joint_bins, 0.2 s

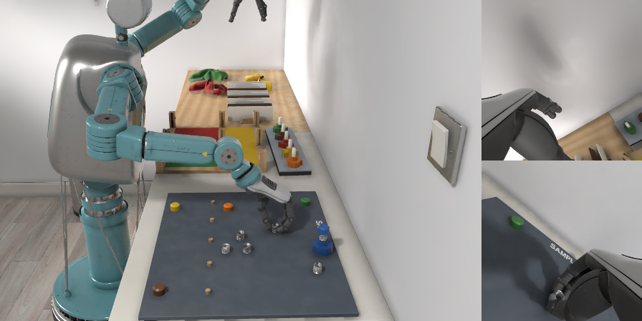R joints 121 105 -113 91 77 -45 15, 435 -654 26, 3 -1 -100, 92 -39 3, 11, tips 15 34 124, 21 60 125, 4 59 125. L joints 128 12 -56 73 66 -115 51, 561 81 413, 0 0 -100, -100 0 0, 96, tips 15 12 123, 21 -106 124, 4 -106 125. Torso joints 181. Base. Camera 103 -1614 652, 23 88 -41, 97 -25 0

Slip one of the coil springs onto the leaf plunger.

128 128 129 128 128 127 128 0 128 128 128 128 127 127 128 127 128 128 128 128 128 128 128 128 255 128 128 128 128 128 128 128 128 128 128 128 128 128
